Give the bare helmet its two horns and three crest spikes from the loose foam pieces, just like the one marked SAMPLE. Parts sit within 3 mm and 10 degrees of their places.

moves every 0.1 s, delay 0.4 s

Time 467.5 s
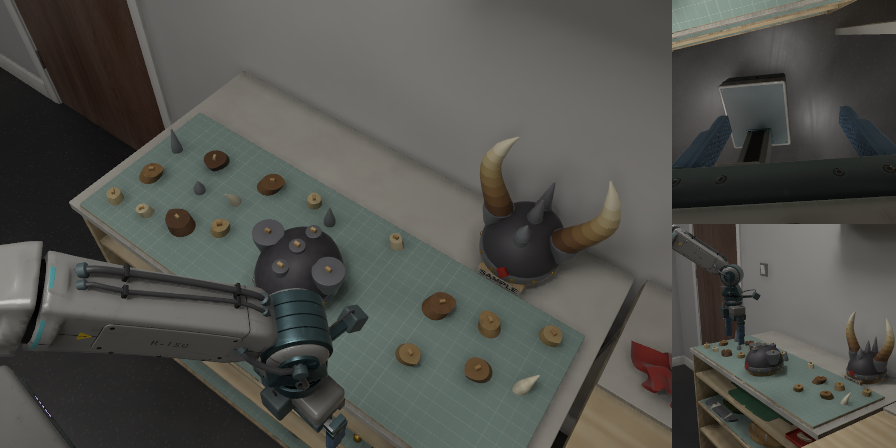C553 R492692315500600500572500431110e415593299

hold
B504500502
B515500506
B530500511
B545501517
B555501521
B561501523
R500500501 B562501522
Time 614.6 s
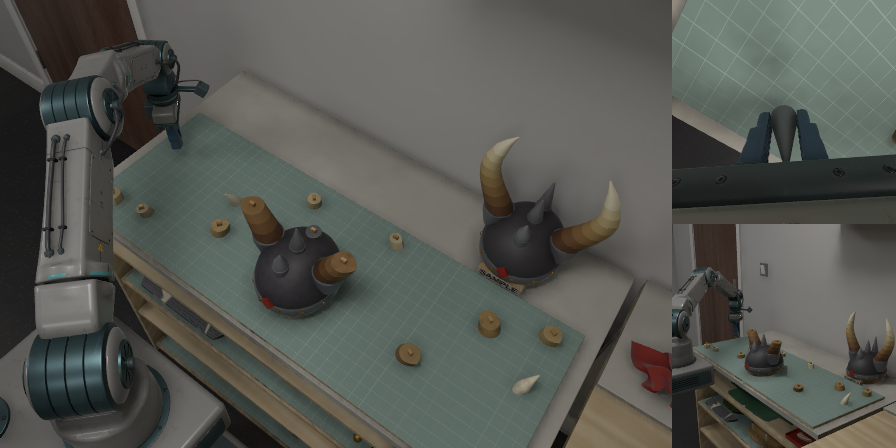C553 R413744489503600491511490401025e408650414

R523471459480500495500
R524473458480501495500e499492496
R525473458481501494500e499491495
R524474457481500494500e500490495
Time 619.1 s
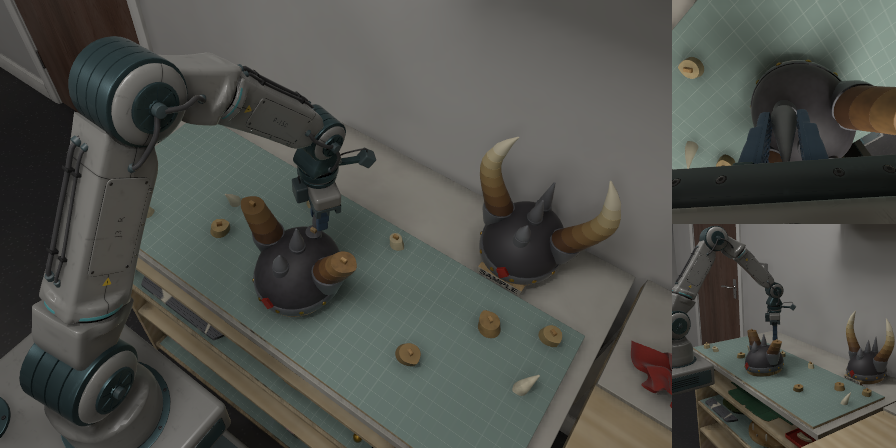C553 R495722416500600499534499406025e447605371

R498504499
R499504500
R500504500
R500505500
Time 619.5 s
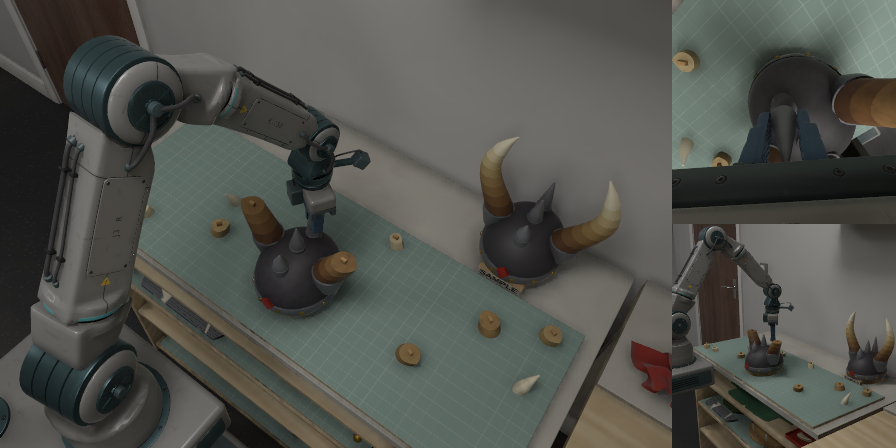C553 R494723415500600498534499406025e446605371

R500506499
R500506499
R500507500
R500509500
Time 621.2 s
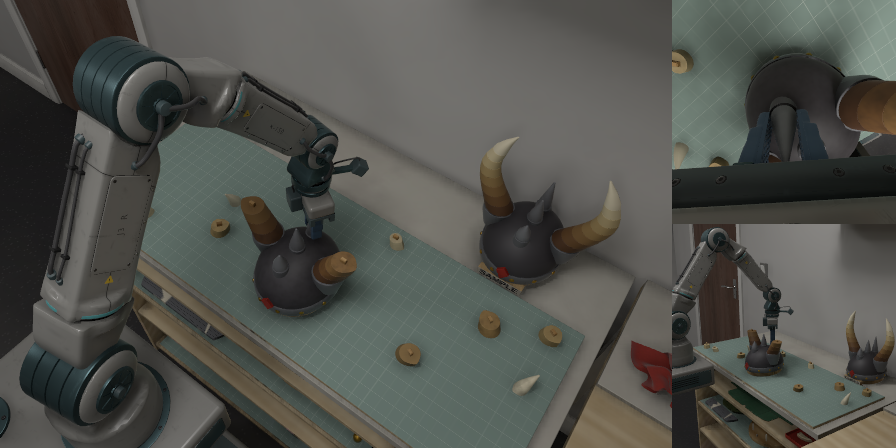C553 R493727415500600498534498406025e447607373

R501494500
R501484499
R502475499
R503471498
R507474497
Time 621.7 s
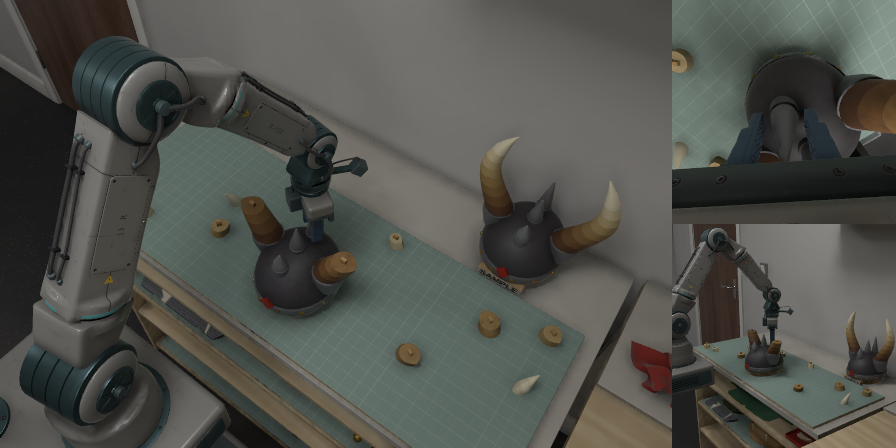C553 R493727415500600498534498406040e447606373

R512479495500500500529
R520485492
R526489490
R531494488
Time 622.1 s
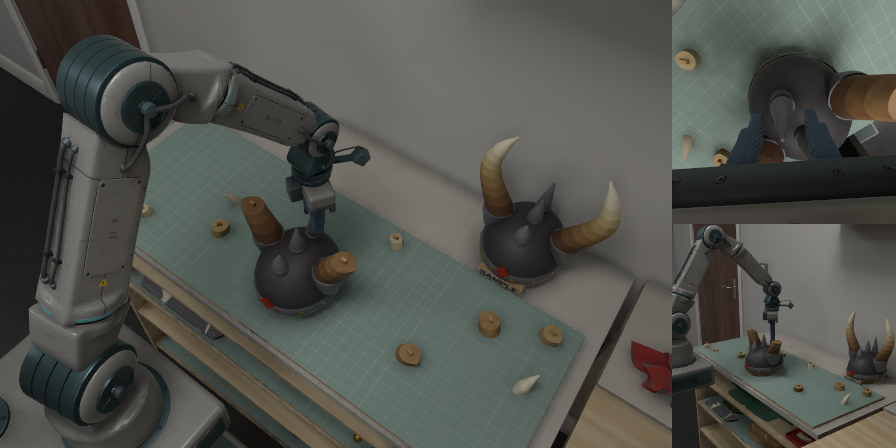C553 R494717415500600498534498406040e444602368

R533496487
R533499486
R534500486
R534502486500501500500
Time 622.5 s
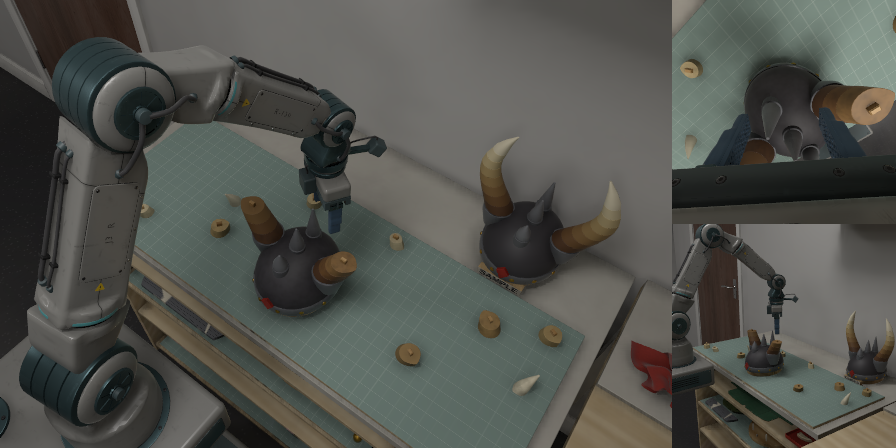C553 R503711411500600498534498406069e448603366

R534503486500502500500
R534505486500507500500
R533506486500514499500
R533507487500518499500
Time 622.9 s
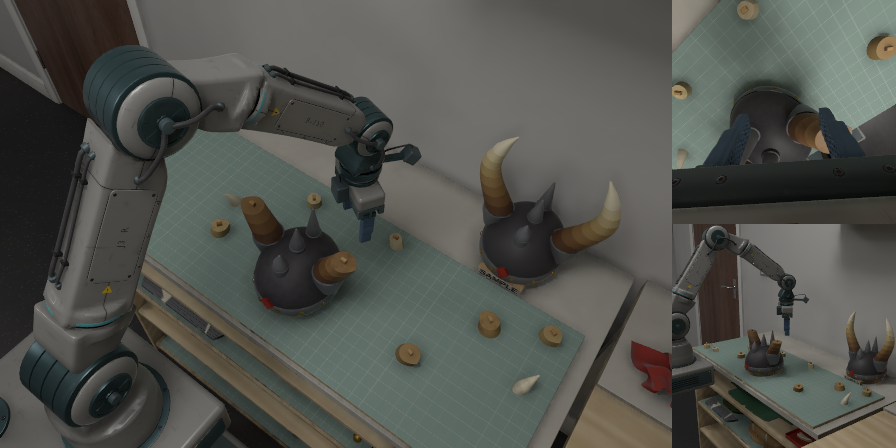C553 R517710406500600498534499406069e455606366

R533507487500519499500
R533509487500520500500
R532511486501520500500
R532513487501520499500
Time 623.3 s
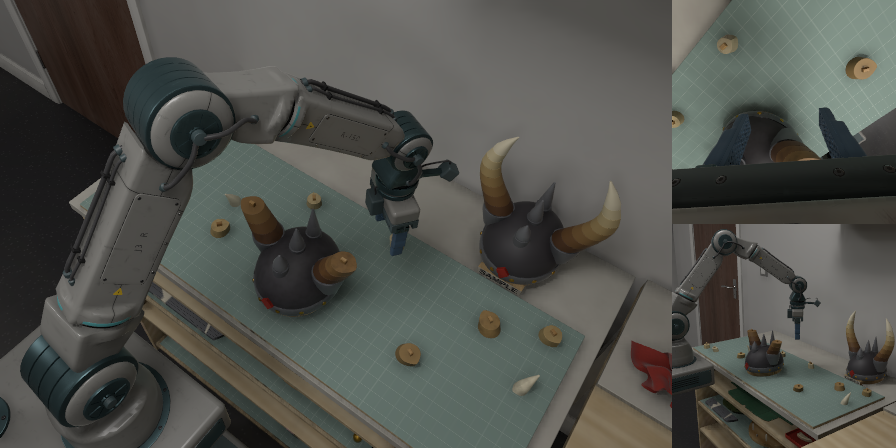C553 R533713399500600498517498402069e463611367

R532513487500520499500
R531514487500520500500
R530516488500520500500
R530518487500520499500
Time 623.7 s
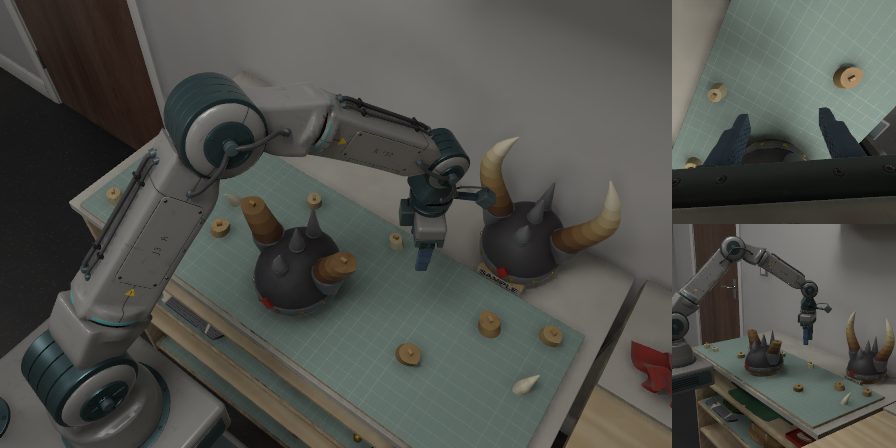C553 R546717394500600499489499401069e472618369

R528519489501519499500
R528520489501519499500
R528521489500520499500
R526523489500520500500
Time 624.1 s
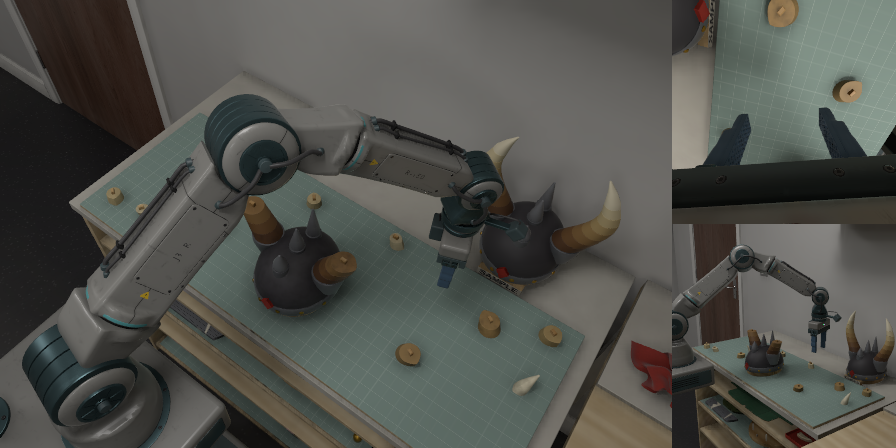C553 R558723389499600499464498407069e482628371

R524525490501520500500
R522525491501520499500
R519524492500519499500
R514521495500519500500
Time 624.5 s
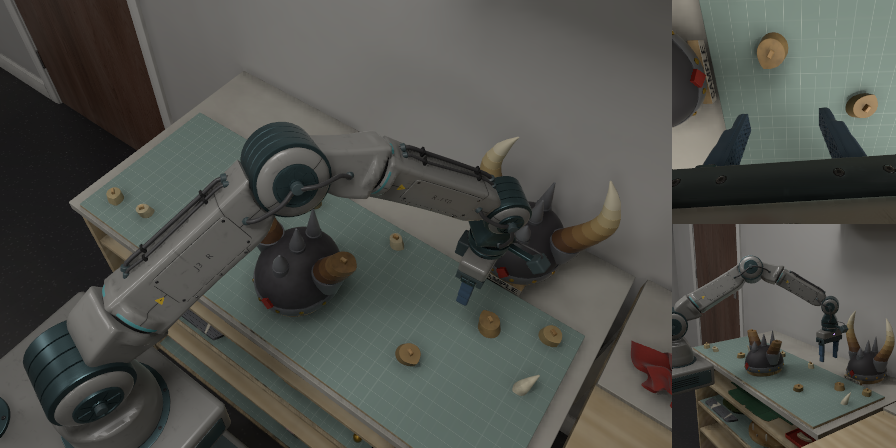C553 R569732385500600499439499421069e491640370

R510519496500520500500
R506515497500517499500
R503512499501513499500
R501507500501507499500
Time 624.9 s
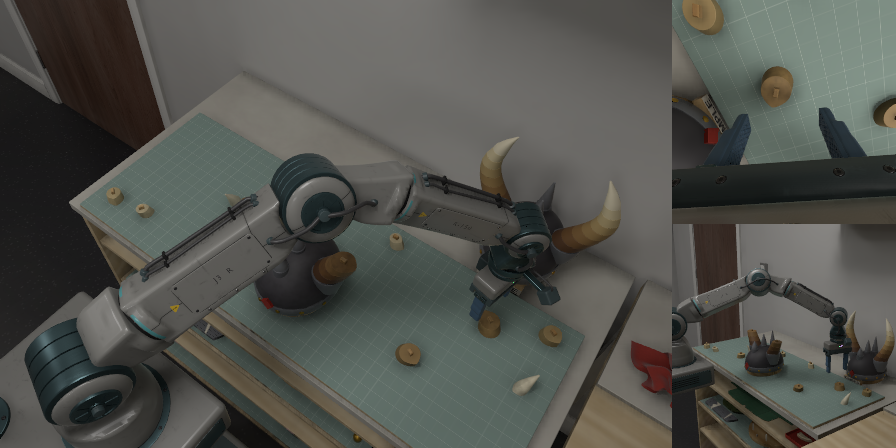C553 R578742381500600499419499441069e498652369

R501503499500503500500
hold
R500500500
hold
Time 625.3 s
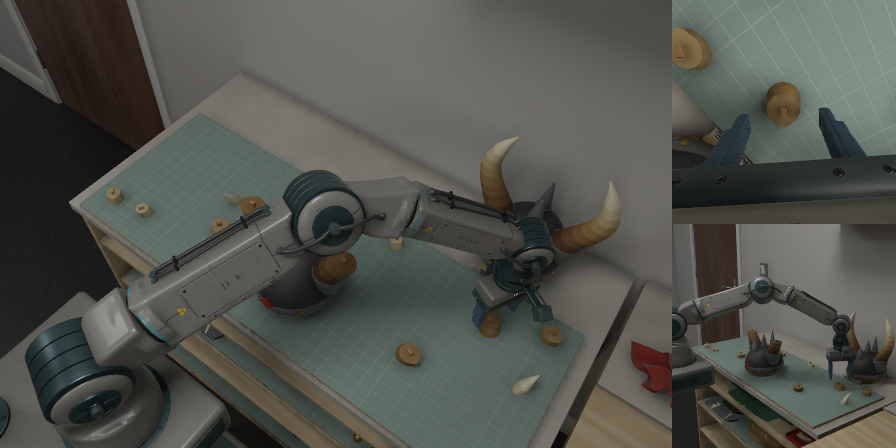C553 R580748380500600500408500462069e499656369

R499508500
R499519500500500500488
R500523500
R501518500500500500494
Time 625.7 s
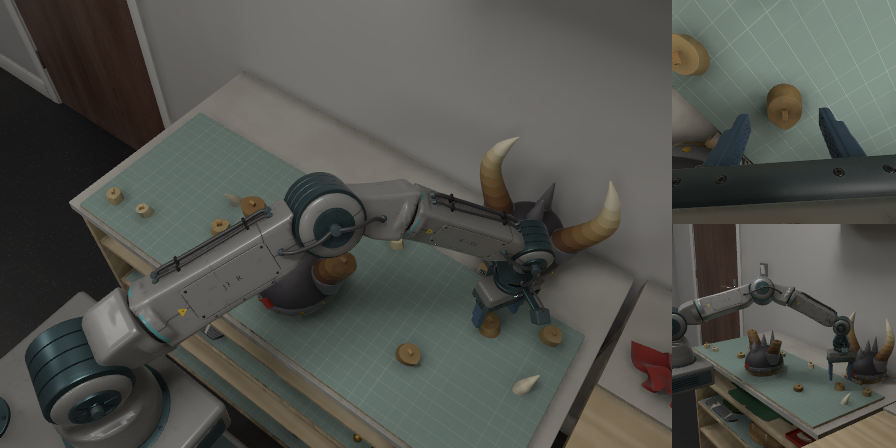C553 R580748380500600500407500462069e499656369

R500510500
R499506501
hold
R500502500
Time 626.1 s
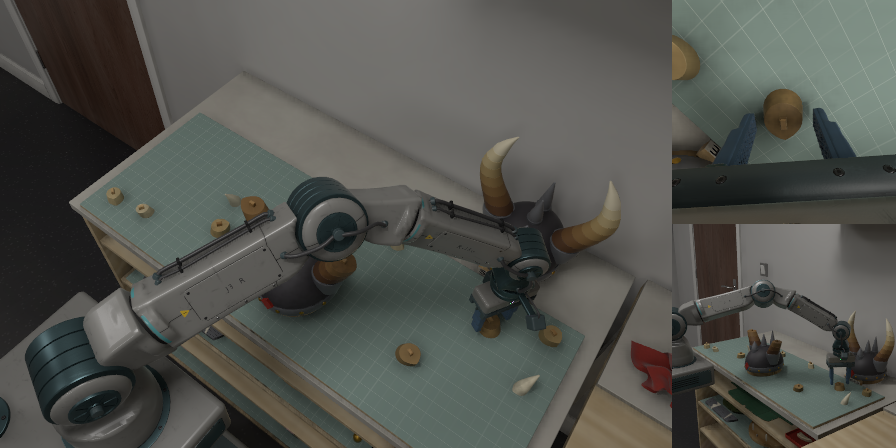C553 R580755380500600500407500462051e501661369

R500500500500500500481
hold
R500500500
hold
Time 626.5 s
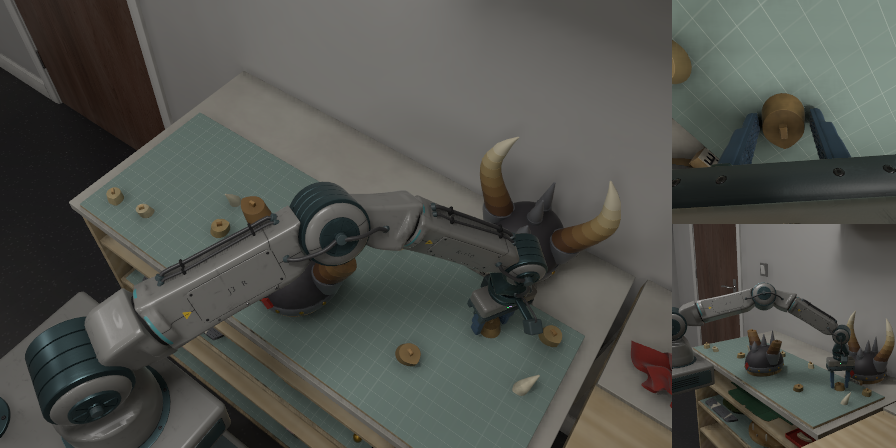C553 R580757380500600500407500462051e501662369

hold
R495490502
R487479504
R475470509500498499500
R465467512500496500500
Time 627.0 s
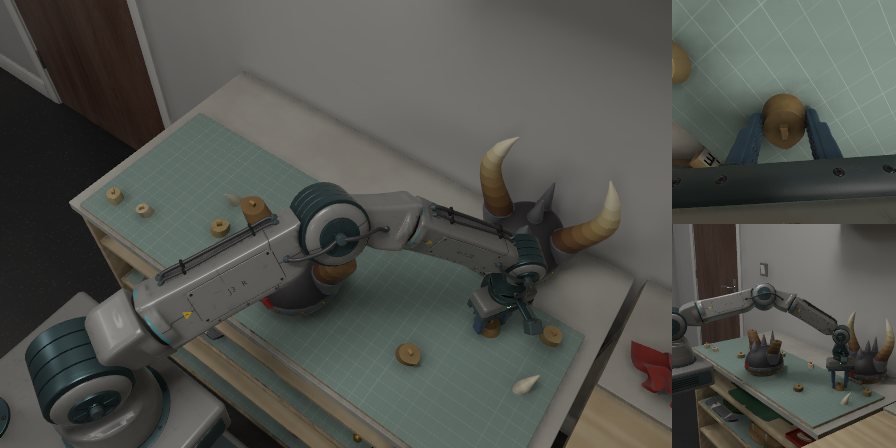C553 R580758380500600500407500462042e501662369

R458467515500495500500e466454516
R455468515500494501500
R453469516500493501500
R453469516499493501500
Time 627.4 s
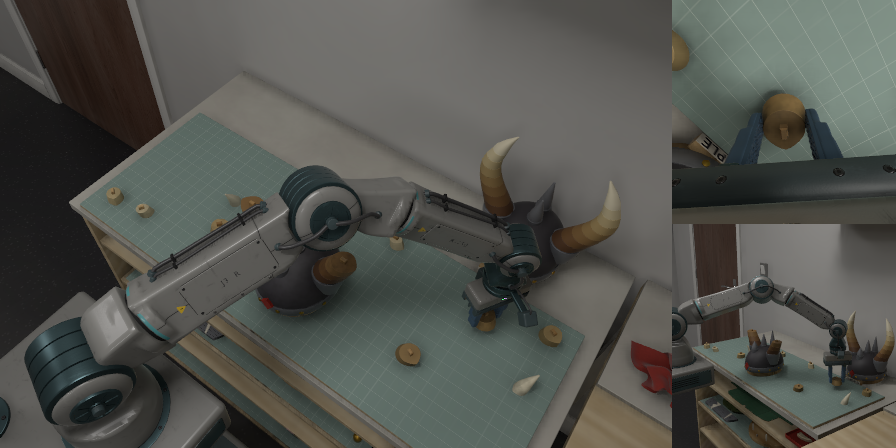C553 R571747384501600500409501460042e493647373

R453469516499493501500
R453469517500493500500
R454469516500493500500
R453469516500494501500
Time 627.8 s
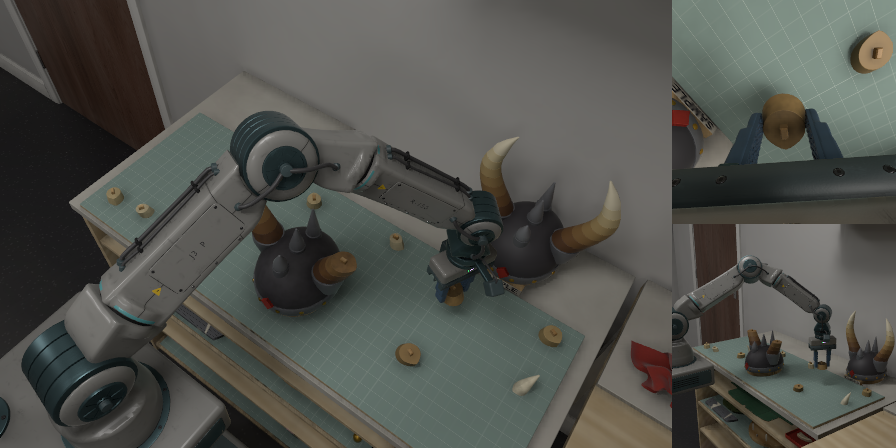C553 R554736389500600501412501452042e477629378

R453470516499494501500
R453471517499493501500
R452473517500493501500
R451476517500493501500
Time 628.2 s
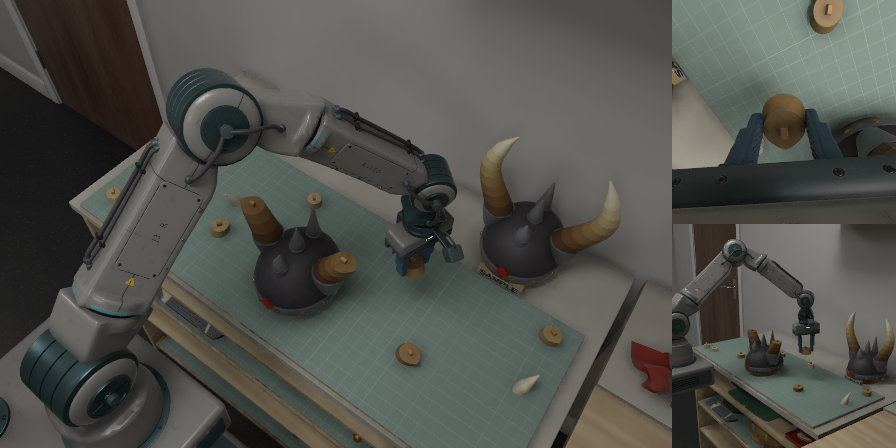C553 R535723396501600501417501444042e461615376

R449480517500494500500
R448484519500494500500
R447488519500493501500
R446493519500493501500
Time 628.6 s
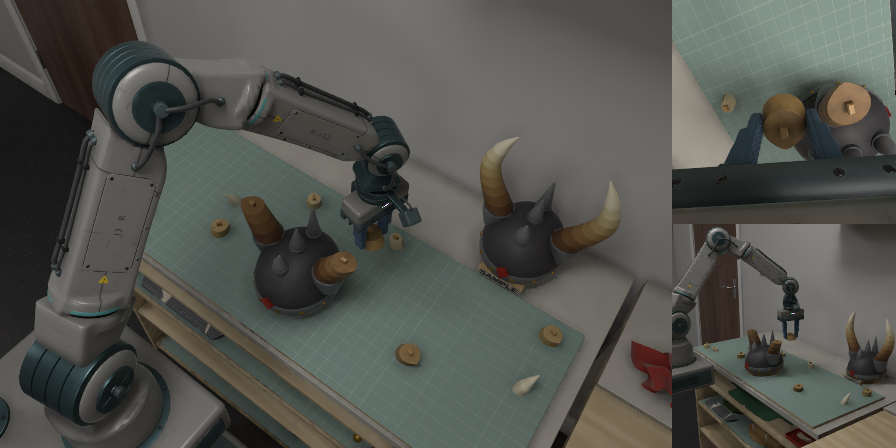C553 R515711403500600500423500436042e445604371

R446498519500493500500
R446502519500493500500
R451506517500493501500
R458509515500493501500
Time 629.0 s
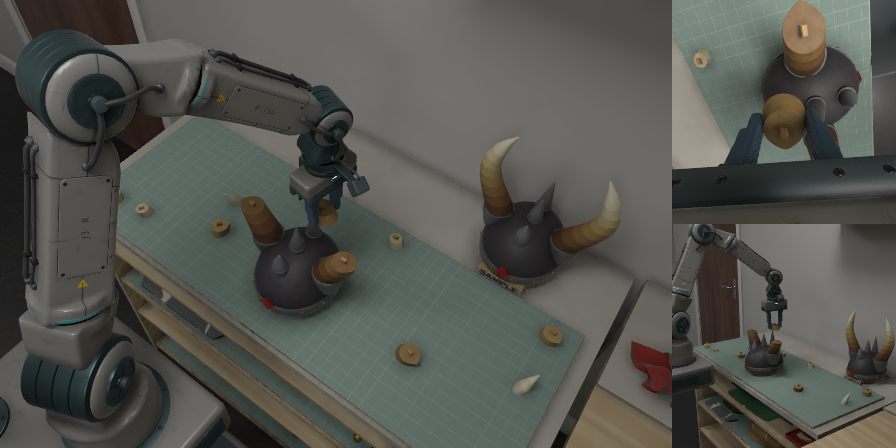C553 R493705410500600500430500429042e433598364

R470510511500495500500
R481510507500497500500
R492507503500498500500
R498503501
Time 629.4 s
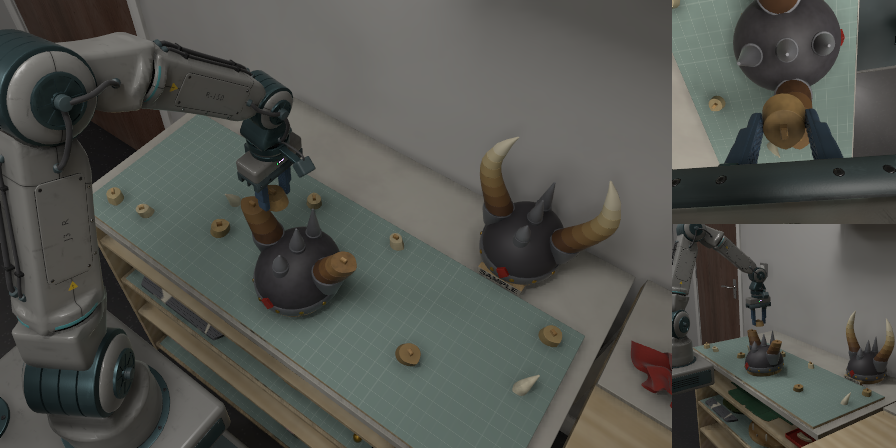C553 R472706418500600500437500422042e426596362

hold
hold
R500500501
R499501502
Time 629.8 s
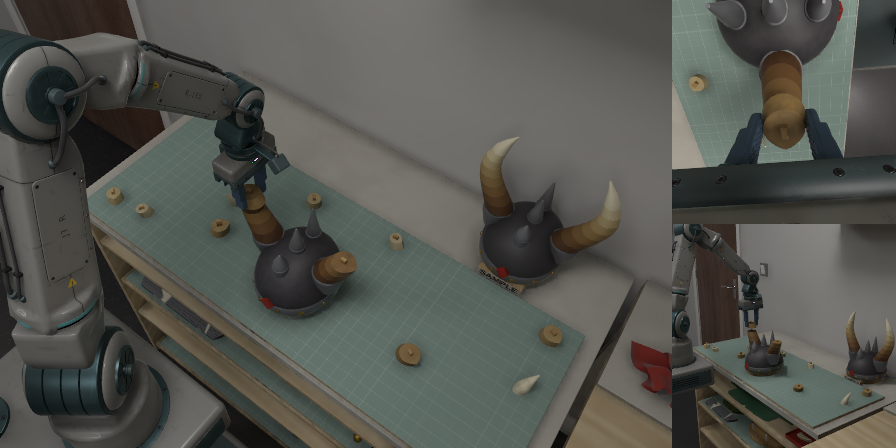C553 R465709420500600500441500419042e424597363

R498503503500501501500
R498504503
R499504502
R499504500501500500500
R500505500
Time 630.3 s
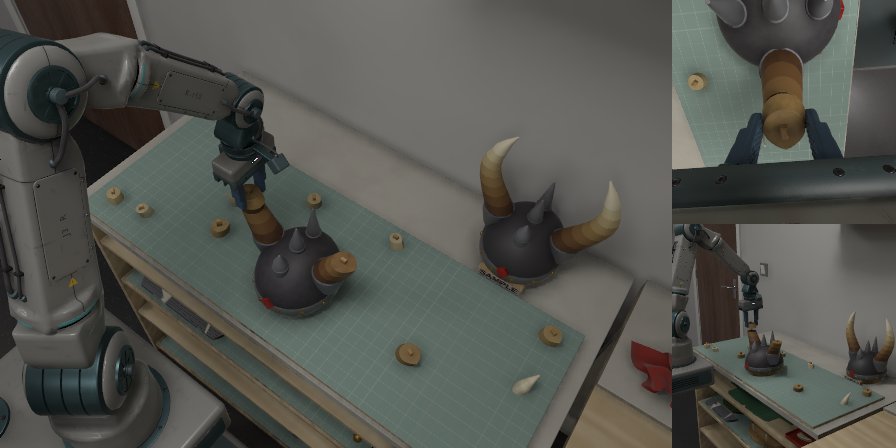C553 R464710421500600500440500420042e424597364

R500506500
R500506500
R500506499
R500506499
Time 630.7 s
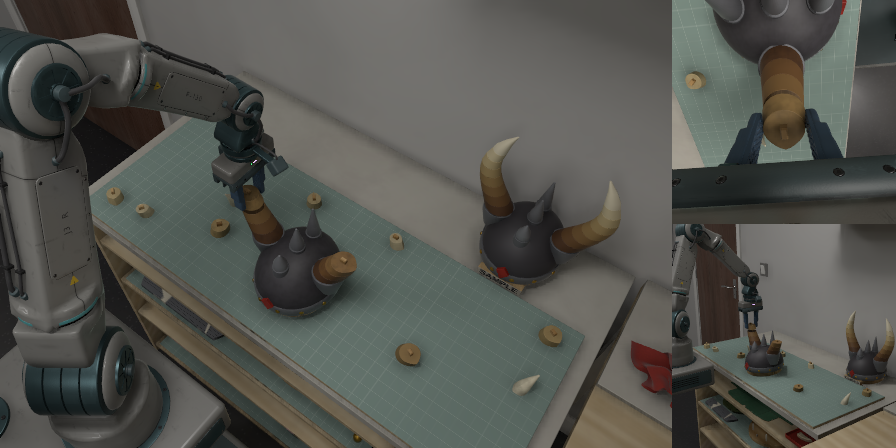C553 R464712421500600501440500420042e425598365

R500506500
R500506500
R500500500
hold
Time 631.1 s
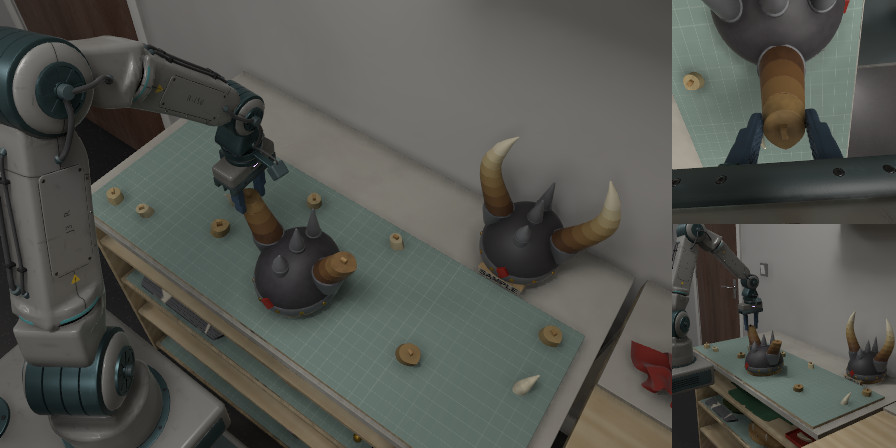C553 R464714421499600501440500420042e425598366

hold
hold
hold
hold
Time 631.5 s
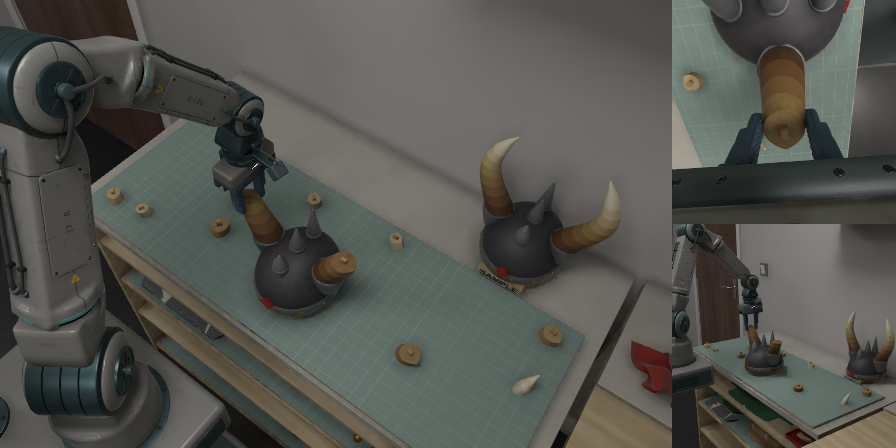C553 R464714422499600501440500420042e425598366

R501500500500500500515
hold
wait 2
R500500499
R503494496
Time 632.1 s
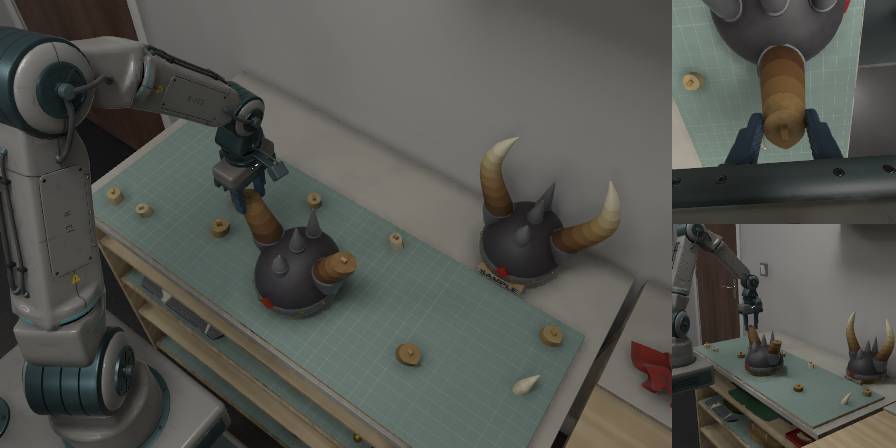C553 R464714421499600501440500420057e425598367

R509485493
R521480485500501500500
R532480476500502500500
R541485469500504500500
R544489465499506500512
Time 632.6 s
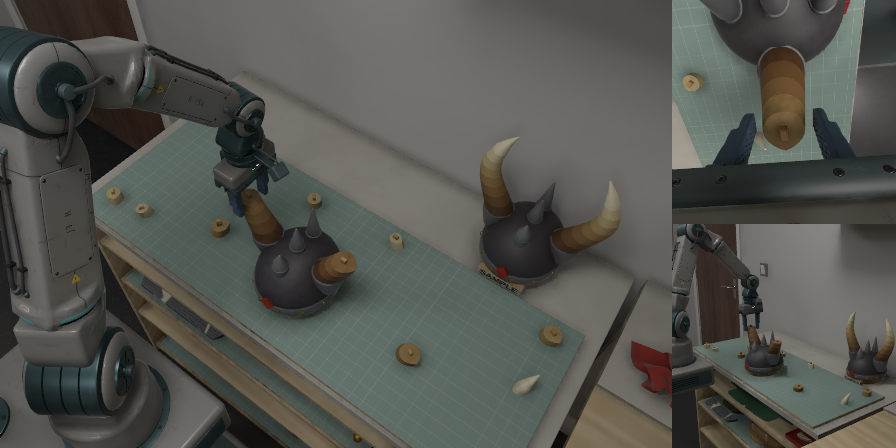C553 R465713421499600501440500420057e425597364

R546495465499508500500
R546500466500508500500
R546506466500507500500
R545511466499507499500
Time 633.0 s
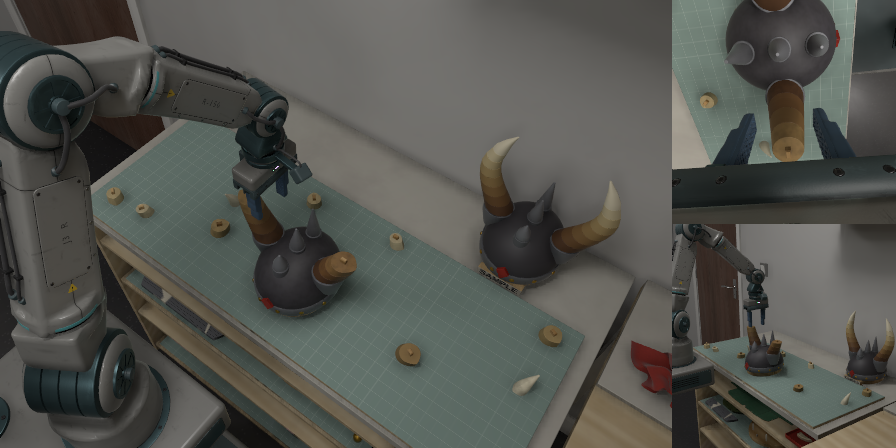C553 R481705408499600501436500423066e430595358

R543518467499507499500
R542523468500507499500
R541527469500508500500
R539530470500508500500
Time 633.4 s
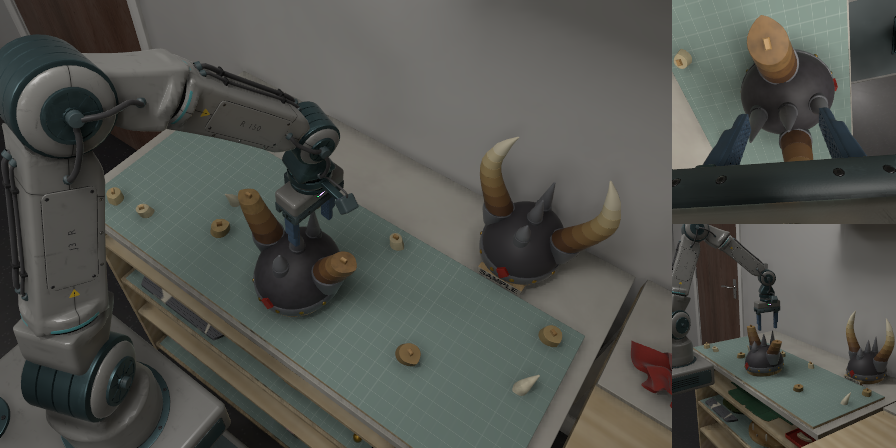C553 R498706396499600501429500430069e438597359

R537533471499507499500
R537534472500507499500
R535536473500507499500
R534539474500507499500
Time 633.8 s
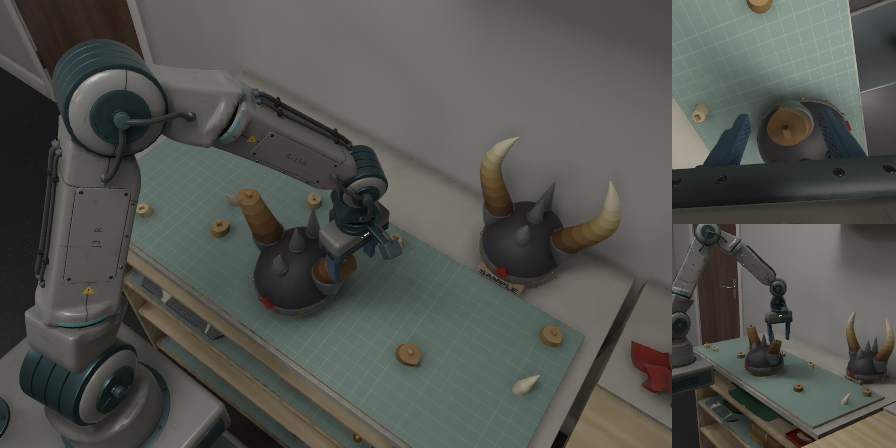C553 R515716383499600500421499438069e451604365

R529539478500507500500
R523537482500507500500
R515531488500506499500
R508524494500505499500
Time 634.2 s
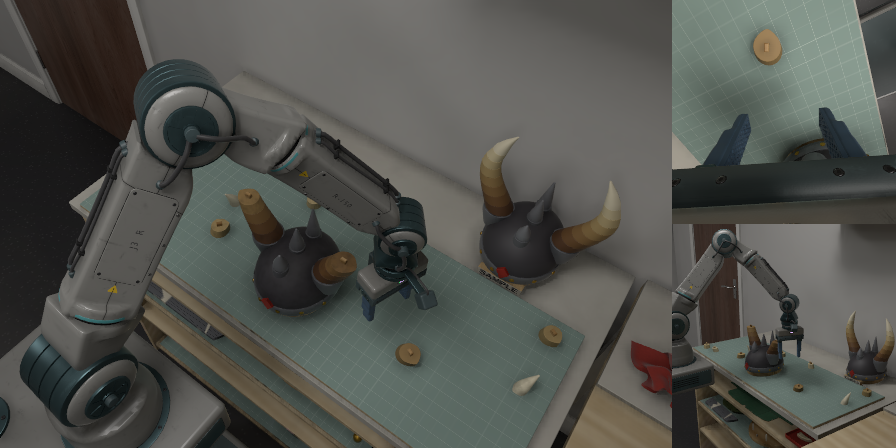C553 R530731371500600500416500446069e468614368

R504514498
hold
hold
R499500500
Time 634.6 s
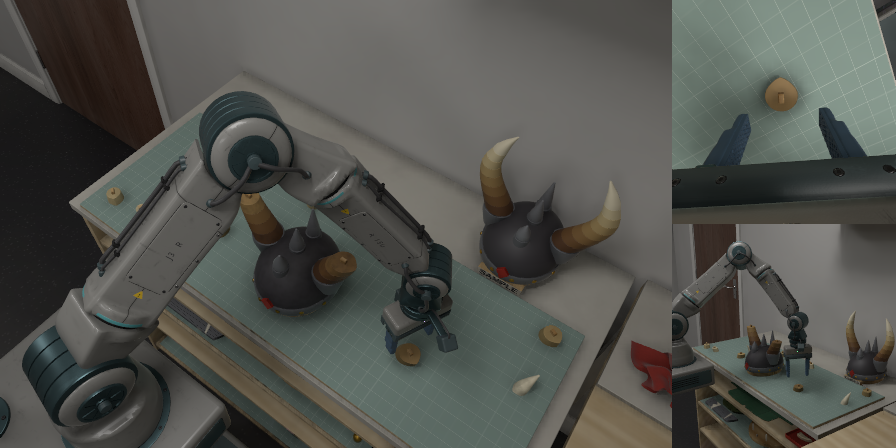C553 R539746365500600500411500454069e479624369

hold
R499508500500501500500
R499519500500501500488
R499523500
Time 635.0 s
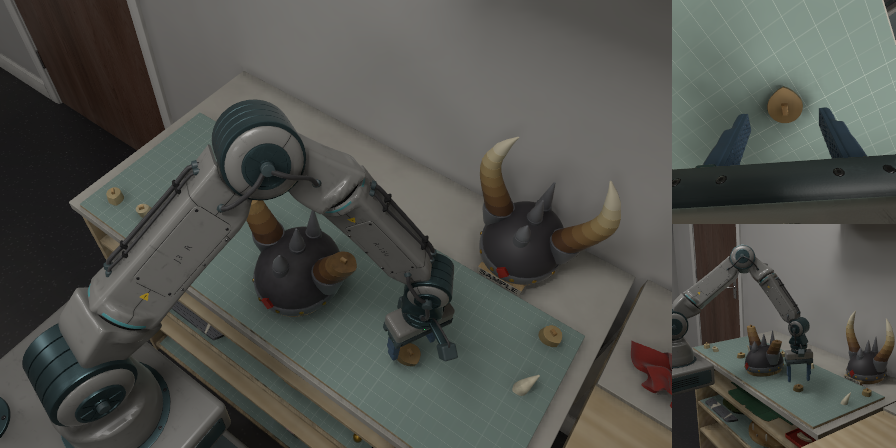C553 R540748364500600500410500456069e480624369

R500518500500500500494
R500510500
R499506500
hold
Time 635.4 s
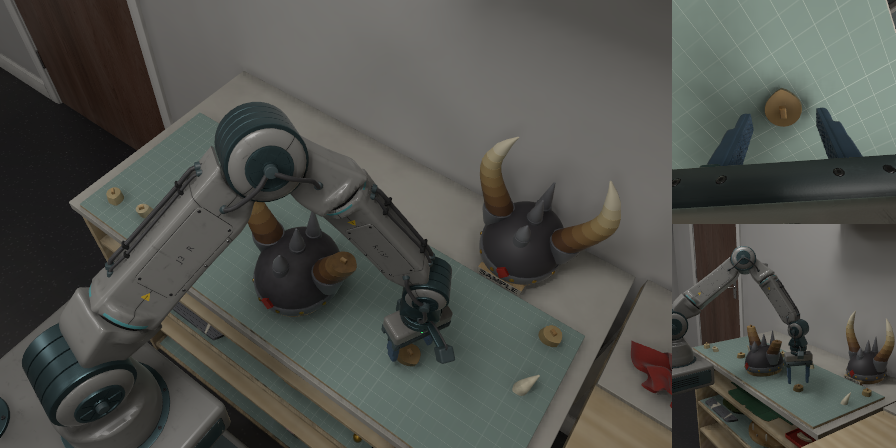C553 R539753364500600500410500457057e483628369

R500501500
R500500500500500500481
hold
hold
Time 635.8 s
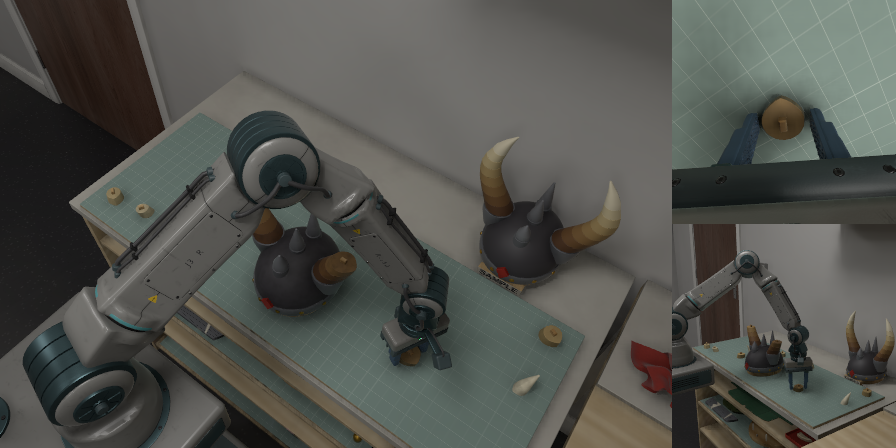C553 R539757365500600500410500456051e484630369

hold
R500489500500500500490
R499475500
R497460502500497500500
R495452504500494500500
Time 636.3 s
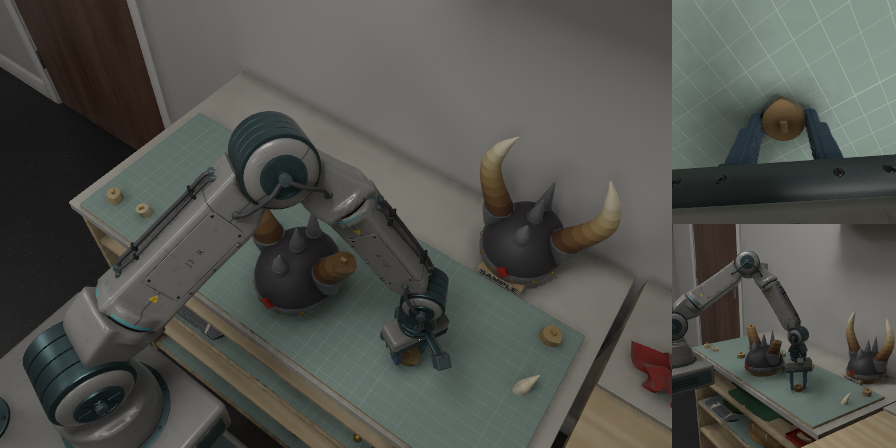C553 R539757365500600500410500456042e484630369

R492447507500492500500
R489446509499490500500
R485447512499489500500
R481449515500489501500
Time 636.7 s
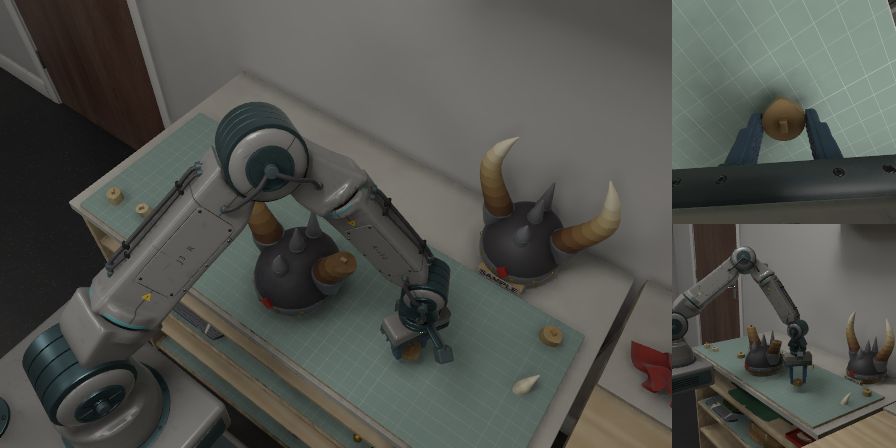C553 R538746365500600500411500454042e477621368

R477452518500490501500
R473456521500489501500
R468464525500489500500
R465473528500489500500
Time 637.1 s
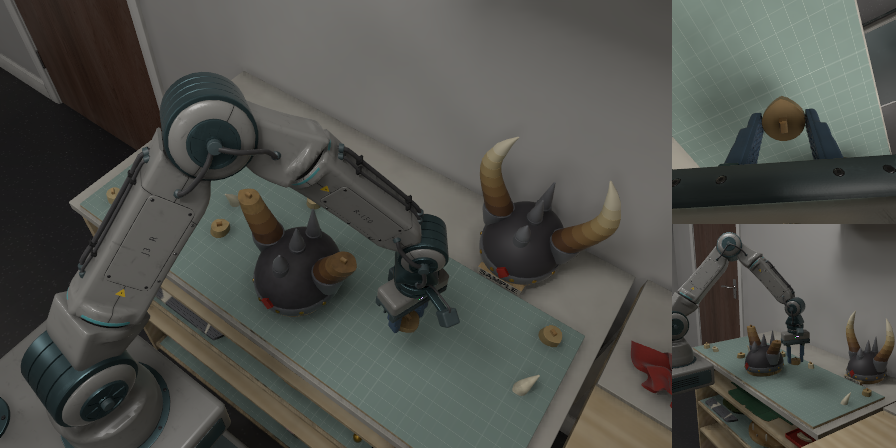C553 R533723369501600500419501442042e462608364

R465489528500489501500
R469504525500490501500
R478514517500492500500
R488515509500494500500
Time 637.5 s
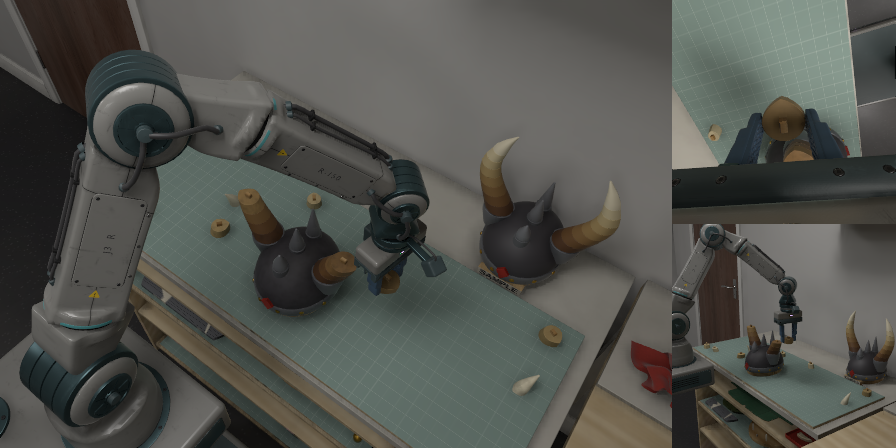C553 R521706378501600500429501430042e447599359

R495510504
hold
R500500500500499500500
hold
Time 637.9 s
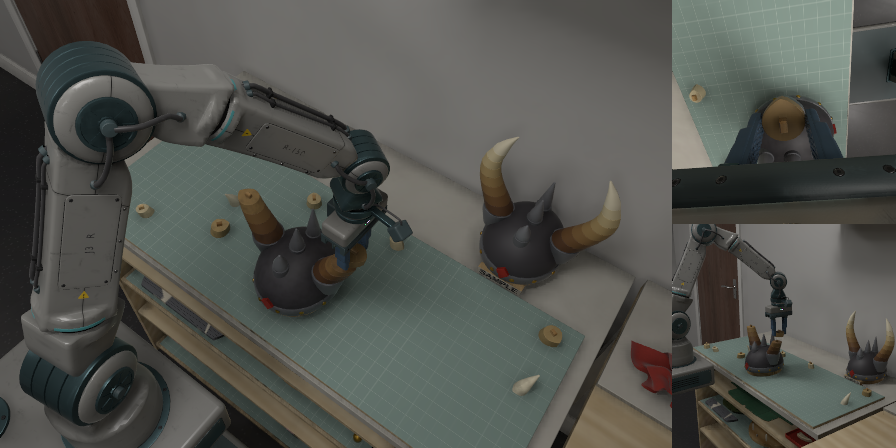C553 R510708387500600500439500421042e444598359

hold
hold
R499501501500501500500
R499502503500502500500
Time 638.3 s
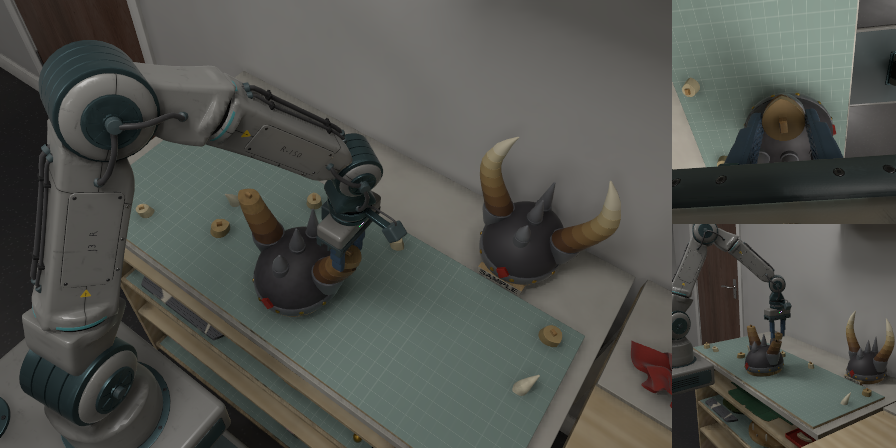C553 R509710388500600500441500420042e444599360

R498503503
R499504502
R499505501
R500506501
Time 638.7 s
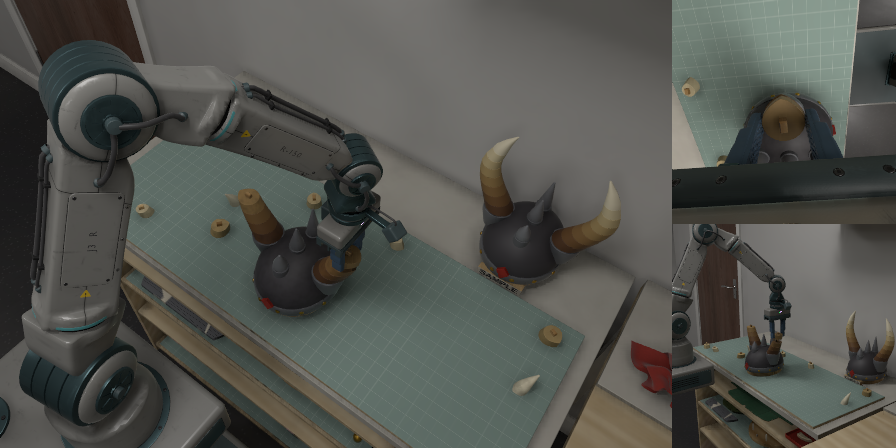C553 R509710388500600500440500420042e444599360

R500506500
R500506500
R500506500
R500506500
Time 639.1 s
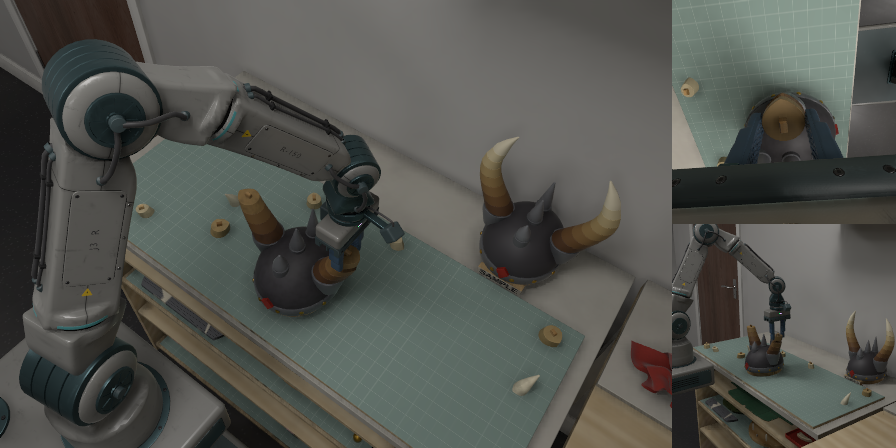C553 R509712389500600500439500421042e444599361

R500505500
R500506500
R500507500
R500500500
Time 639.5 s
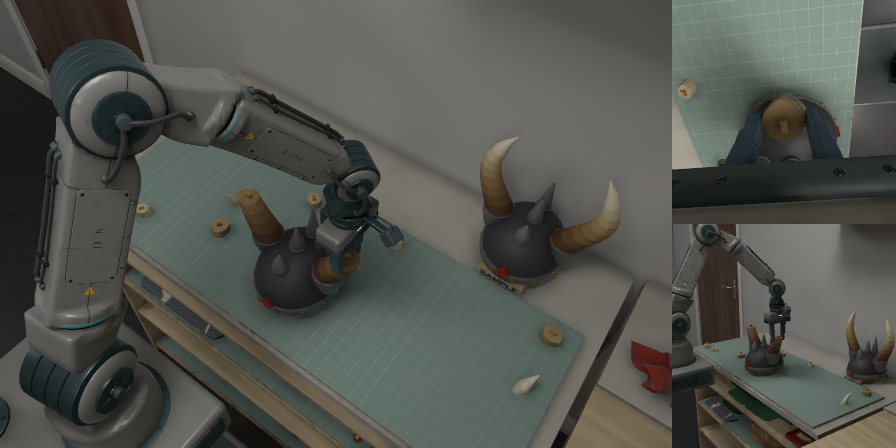C553 R509714389500600500439500421042e445600362

hold
hold
hold
hold
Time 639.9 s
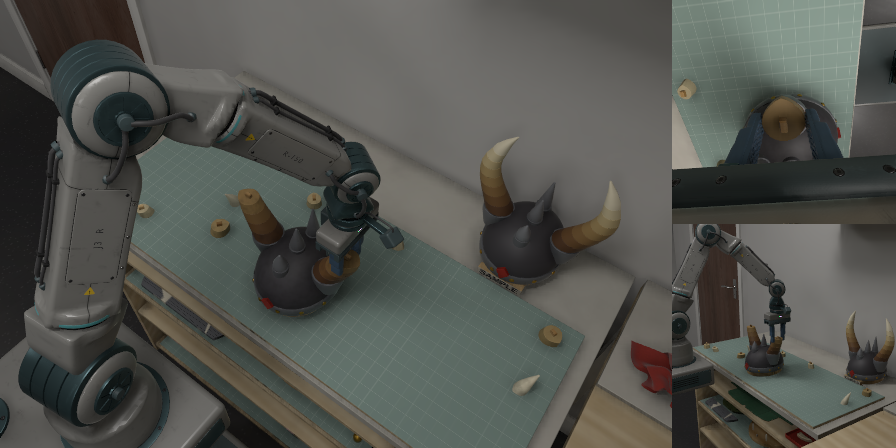C553 R509714389500600500439500421042e446600362

hold
R499500500500500500515
hold
hold
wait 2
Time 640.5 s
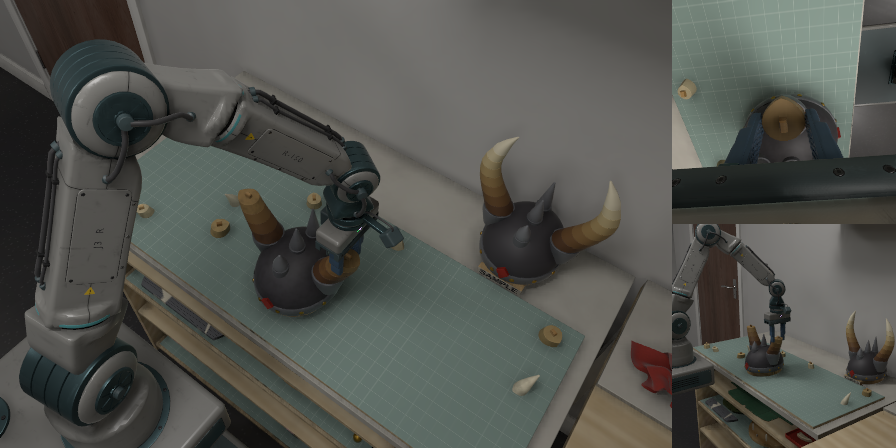C553 R509714389500600500439500421042e445600362

hold
hold
hold
R503496500
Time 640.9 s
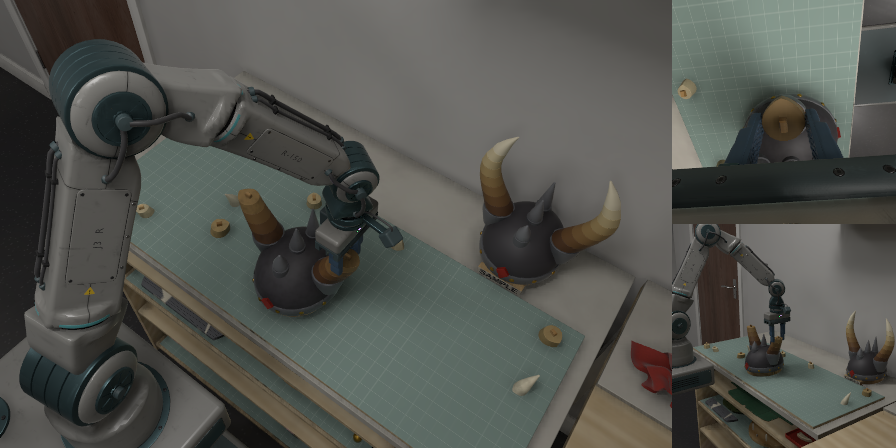C553 R508714389500600500439500421053e445600362

R508487499
R519479497500500499500
R534476495500499498500
R547480494499498497500
R555487494497497495500
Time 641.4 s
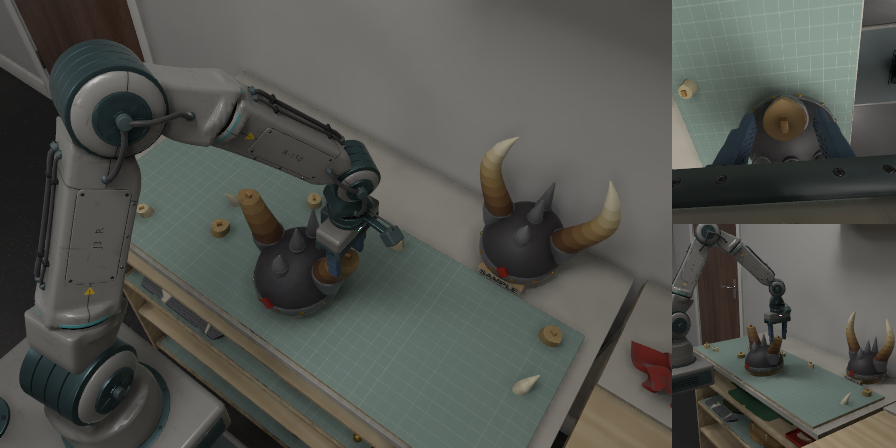C553 R511711389500600500439500420057e445600362

R557495493497496494507
R557503493497496493500
R557511493497496493500
R555519495497496493500
